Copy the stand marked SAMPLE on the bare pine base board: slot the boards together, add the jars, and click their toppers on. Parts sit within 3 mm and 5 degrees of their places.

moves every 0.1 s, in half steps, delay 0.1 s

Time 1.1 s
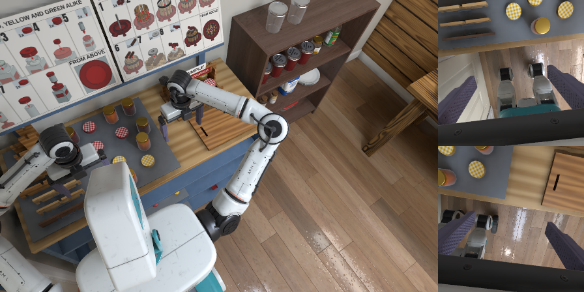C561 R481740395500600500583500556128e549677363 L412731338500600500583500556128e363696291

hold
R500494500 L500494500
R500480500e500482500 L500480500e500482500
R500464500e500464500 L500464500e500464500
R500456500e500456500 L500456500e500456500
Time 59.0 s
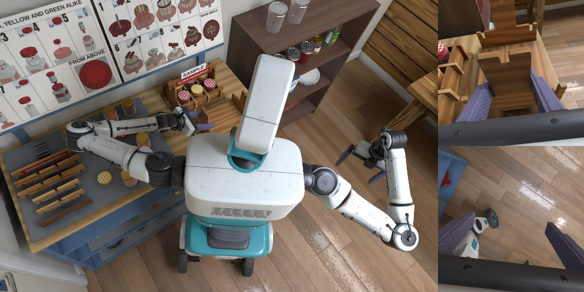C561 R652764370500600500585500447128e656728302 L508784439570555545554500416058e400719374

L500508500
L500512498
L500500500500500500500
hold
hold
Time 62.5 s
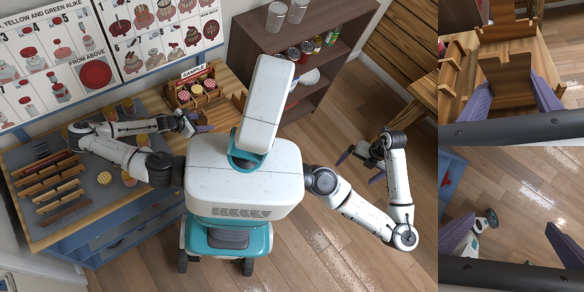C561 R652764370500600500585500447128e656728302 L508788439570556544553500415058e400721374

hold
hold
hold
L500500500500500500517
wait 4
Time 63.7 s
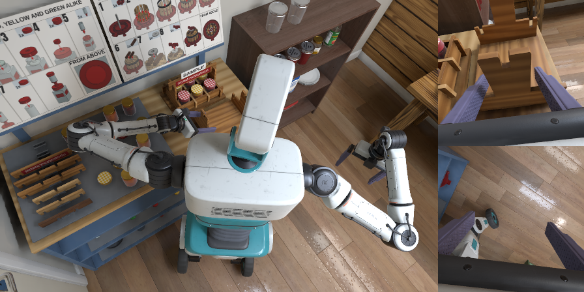C561 R652764370500600500585500447128e656728302 L508787438570556544553500415085e399719373

L451462470
L453464470
L472476480
hold
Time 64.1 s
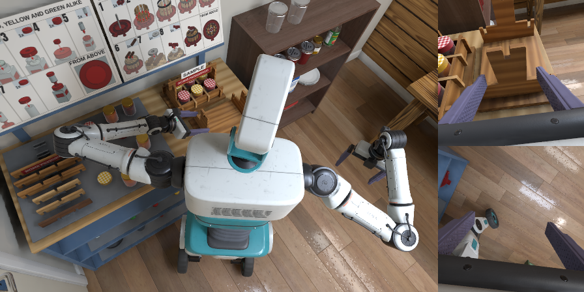C561 R652764370500600500585500447128e656728302 L498780433570555545554500416090e394711362

hold
hold
hold
hold
L480492500495498505497
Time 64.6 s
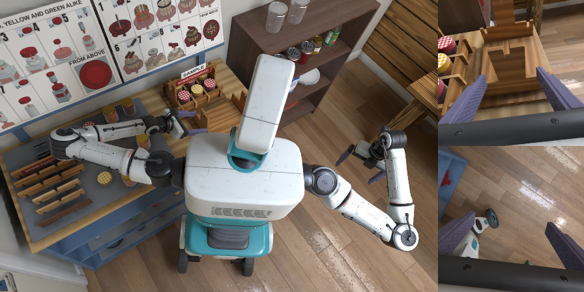C561 R652764370500600500585500447128e656728302 L498779432570556545553500415090e394711362

L458482499492498513490
L436470494488500519500
L419464490483500524487
L411460487483500526500
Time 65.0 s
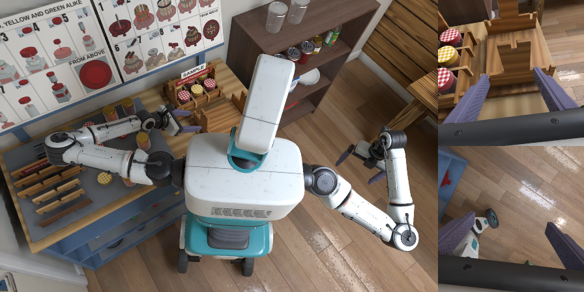C561 R652764370500600500585500447128e656728302 L487775431563566541554500416075e392709351

L407464485482500528494
L404476480480500528500
L402488474480500528496
L403498470485500524500
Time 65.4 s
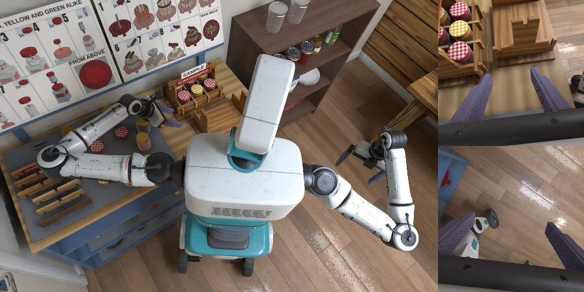C561 R652764370500600500585500447128e656728302 L466768427548582531554500416065e392710343

L401504466487498521496
L400506462488498519500
L398504461488500519496
L398502459488500519500
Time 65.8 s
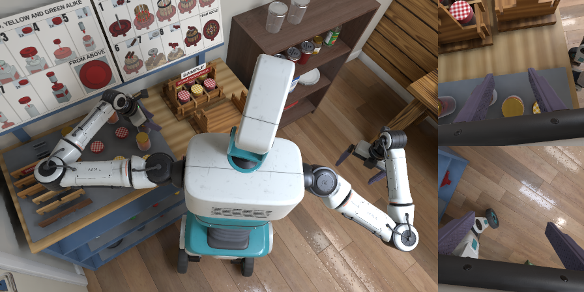C561 R652764370500600500585500447128e656728302 L445768419536590523554500416057e392712333

L401502456490498519497e507516461
L401504454490498519500
L403502454488500519496
L401504452488500519500
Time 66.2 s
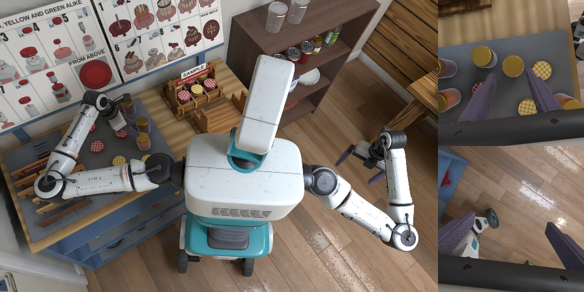C561 R652764370500600500585500447128e656728302 L424768410524596516554500416050e394714325

L401504452490498519496e510508471
L404506448490498515500
L407508450493500511497
L409506451493500511500
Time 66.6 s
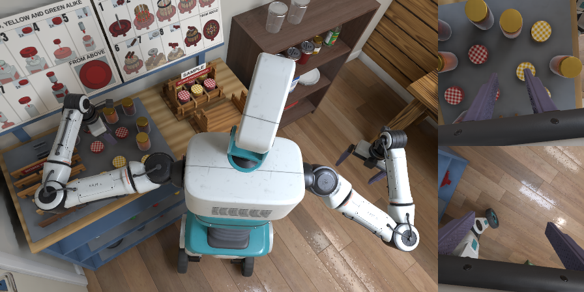C561 R652764370500600500585500447128e656727301 L404769399514599509554500416043e396716318

L411502451495500511496e509506475
L413502451495500509500
L412504449495500509497
L412506449495500509500
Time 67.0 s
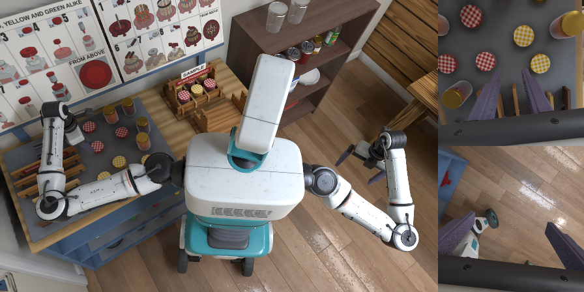C561 R652764370500600500585500447128e656728302 L384770388508600505554500416036e398716312

L412510447495500509496e506500487
L412512447495500509500
L416516445495500507500
L418520446495500505500
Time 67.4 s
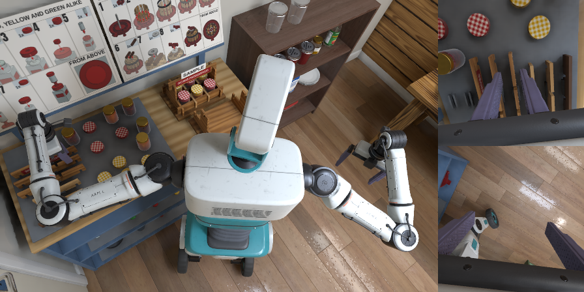C561 R652764370500600500585500447128e656728302 L365772376502600501554500416032e399715310

L422526448e502504498
L438524460500498504500
L459520473
L480512485
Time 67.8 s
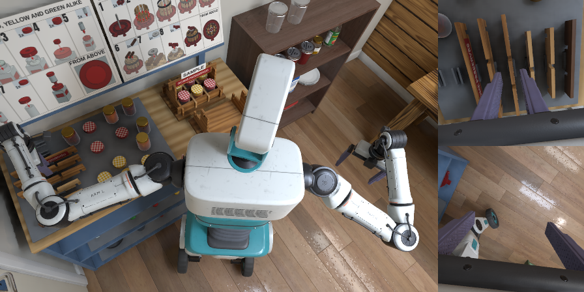C561 R652764370500600500585500447128e656728302 L349778366500600500554500416032e399716310

hold
hold
hold
hold
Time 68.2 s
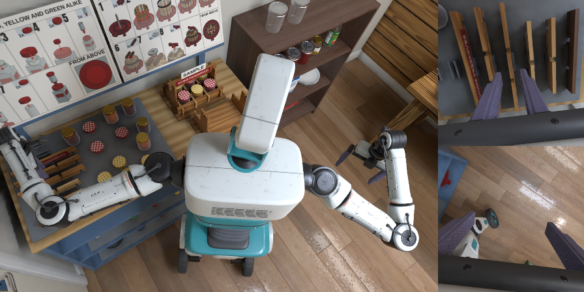C561 R652764370500600500585500447128e656728302 L349778365500600500554500416032e399716310

L500510502
L498522502
L498536502500502500500
L500546500
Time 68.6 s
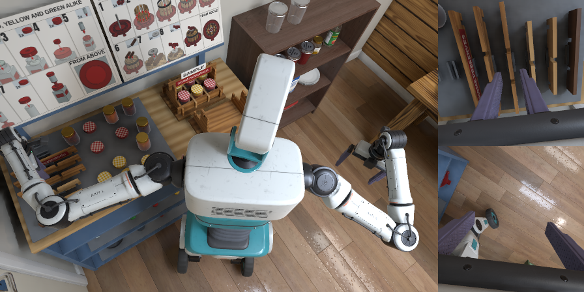C561 R652764370500600500585500447128e656728302 L348782365500600500554500416032e399716310

L502550500
L502550500
L502552500e502516500
L502550500
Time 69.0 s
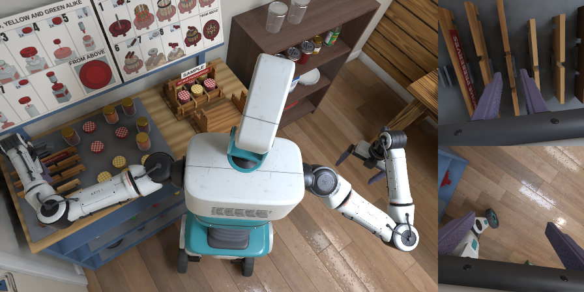C561 R652764370500600500585500447128e656728302 L349793365500600500554500416032e399718310

L500540498
L500526500
L500514500
hold
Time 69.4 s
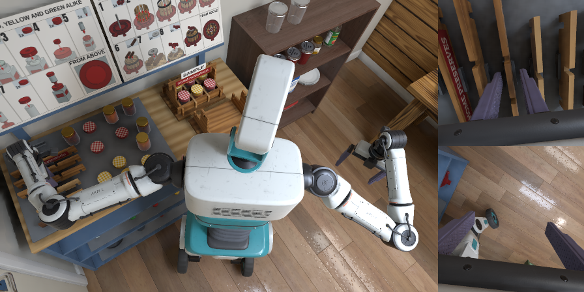C561 R652764370500600500585500447128e656728302 L349801365500600500553500416032e399720311

hold
L500500500500500500468
hold
hold
hold
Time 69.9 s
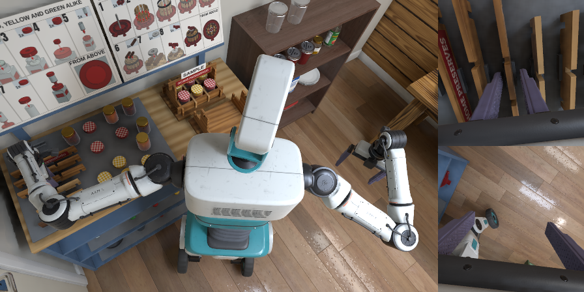C561 R652764370500600500585500447128e656728302 L349801365500600500553500416028e399720311

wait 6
L500500498
hold
hold
L500490498
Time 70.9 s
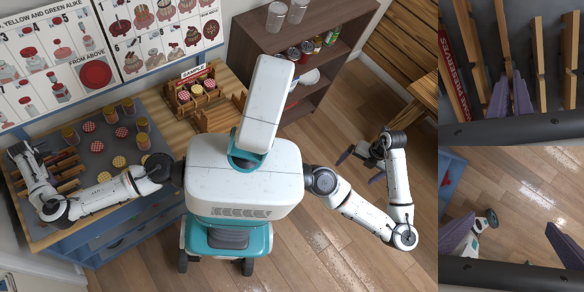C561 R652764370500600500585500447128e656728302 L349801365500600500553500416008e399720311

L500480498
L500476498
L502474498
L502464498
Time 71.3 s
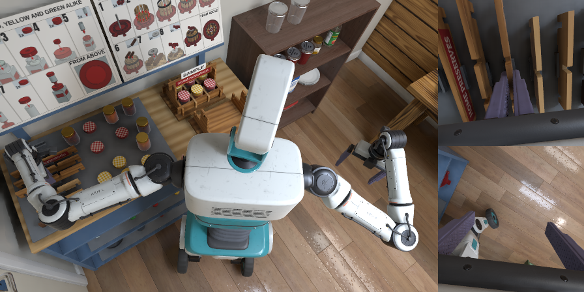C561 R652764370500600500585500447128e656728302 L349796365500600500554500416008e399719310

L500452500
L506432503
L517418510e500492496
L541432525
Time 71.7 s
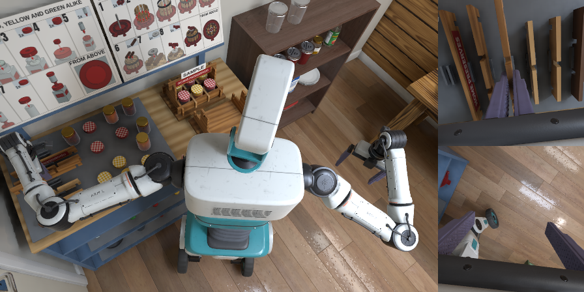C561 R652764370500600500585500447128e656728302 L351782366499600500553500415008e400716308

L566456540
L577474548
L581482548
L582490550e497506510
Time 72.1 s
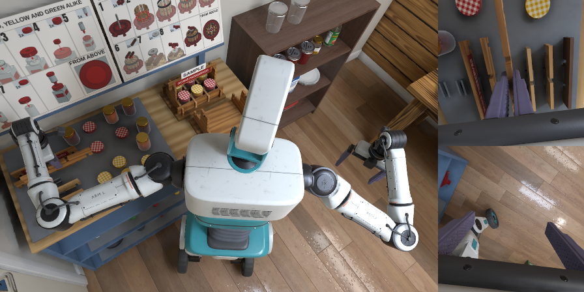C561 R652764370500600500585500447128e656728302 L366775375499600500554500416008e400715308

L584494551
L584498553
L582500550
L584498553e486498535
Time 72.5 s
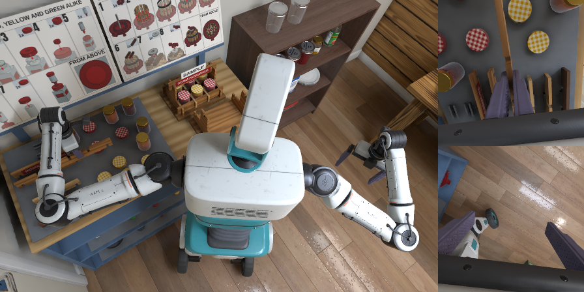C561 R652764370500600500585500447128e656727301 L385774386499600500554500416008e398715313

L586496555
L584496555
L584498555
L582500554
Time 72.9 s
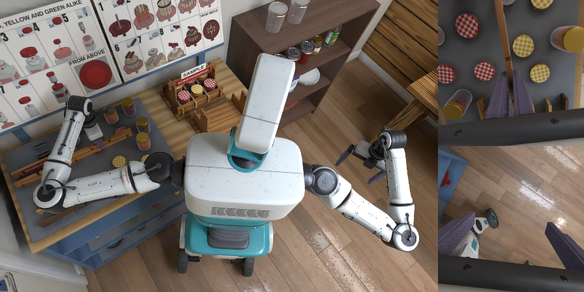C561 R652764370500600500585500447128e656727301 L403773398499600500554500416008e394713324

L580500556e485490571
L580500554
L580498550
L581498548
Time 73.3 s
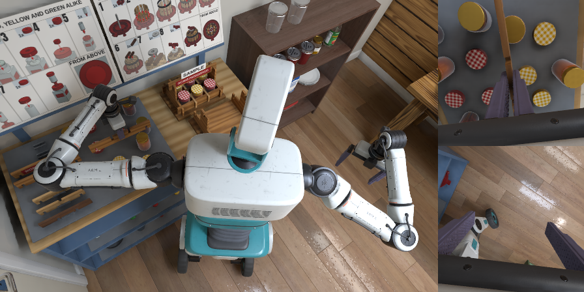C561 R652764370500600500585500447128e656728302 L421773409499600499554500416008e392710341

L583498548
L585498549
L585500549e519476591
L583500548
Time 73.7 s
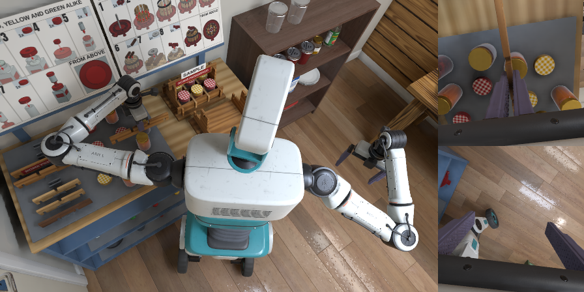C561 R652764370500600500585500447128e656728302 L440773420499600499554500416008e394706360

L583500548
L585502547
L587498549
L587498549e552482585
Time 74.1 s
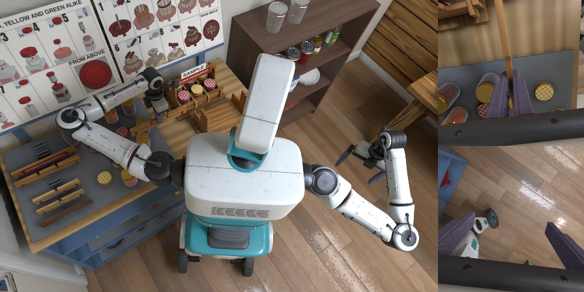C561 R652764370500600500585500447128e656727302 L458773430499600499554500416008e402702381

L585498549
L583496546
L581498544
L581500548
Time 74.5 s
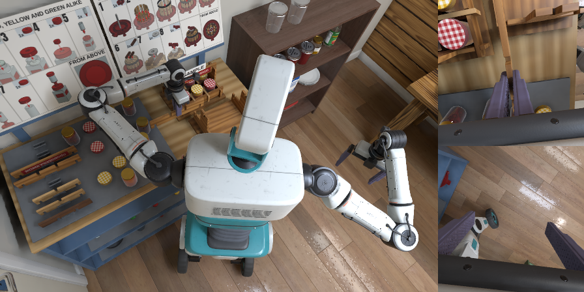C561 R652764370500600500585500447128e656728302 L477773441499600499554500416008e416700397

L582502552
L582504552e578496556
L580506552
L578508552
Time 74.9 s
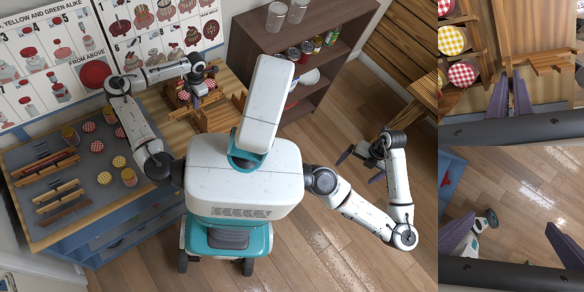C561 R652764370500600500585500447128e656728302 L495774452499600499554499416008e433700410

L580512552
L580516554
L577520550
L554530535502498500500
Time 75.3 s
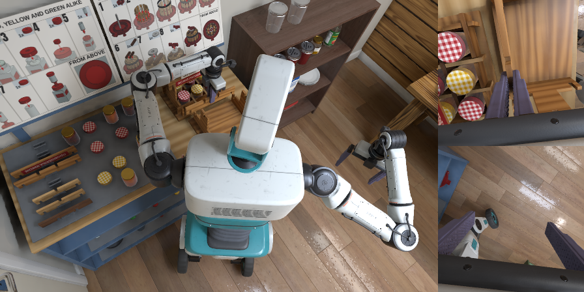C561 R652764370500600500585500447128e656728302 L513778463499600499554499416008e453703418

L528536520e534514506
Re500498500 L507526507
L500510502
hold
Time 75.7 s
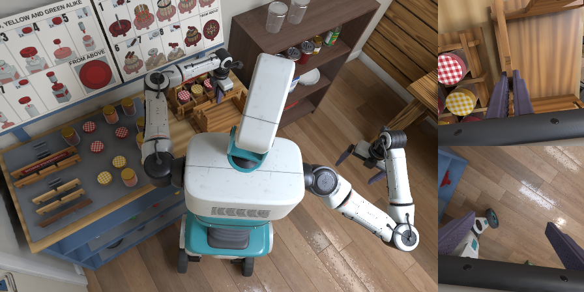C561 R652764370500600500585500447128e656728302 L516783465499600500554500416008e458706418

hold
hold
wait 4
L498500502
L494502503500502498500
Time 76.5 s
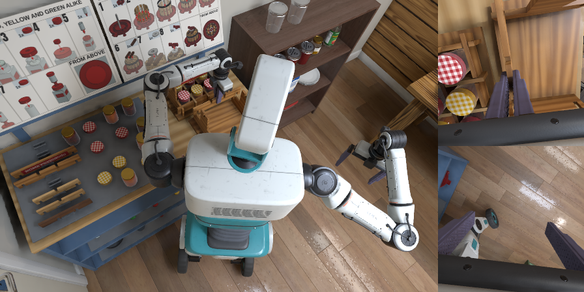C561 R652764370500600500585500447128e656728302 L516783465499600500554500416008e458706419

L494506503
L498508502
L500508500
L500510498
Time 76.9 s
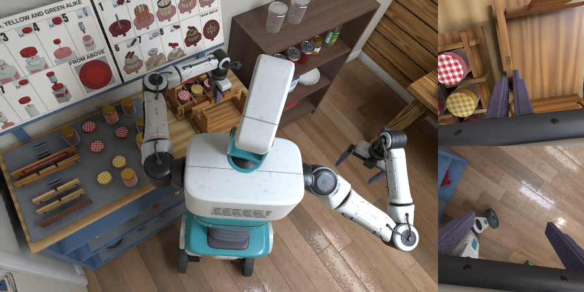C561 R652764370500600500585500447128e656728302 L515784466500600500554499416008e457707418

L500510498
L500508500
L500508502
L500508502
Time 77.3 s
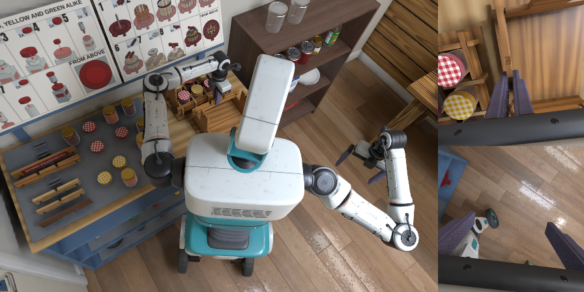C561 R652764370500600500585500447128e656728302 L515786466500600500553499415008e457708418

L500508500
L500508500
L500510500
L502510500e504498500
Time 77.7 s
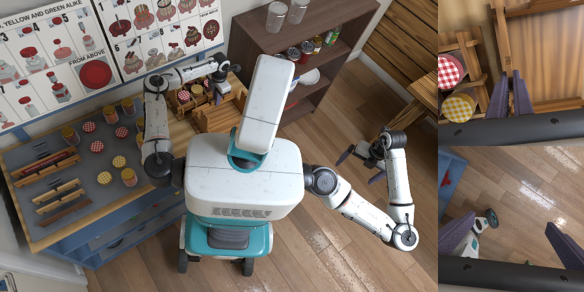C561 R652764370500600500585500447128e656728302 L515788466500600500553500415008e458709418

L502510500
L500508500
L498510498
L500508500
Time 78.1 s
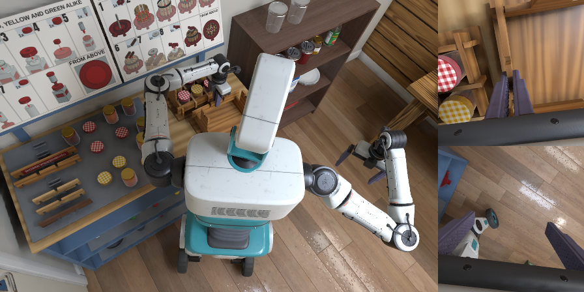C561 R652764370500600500585500447128e656727301 L515790465500600500554500416008e458709418

L500510500
L500510500
L500510500
L500508500
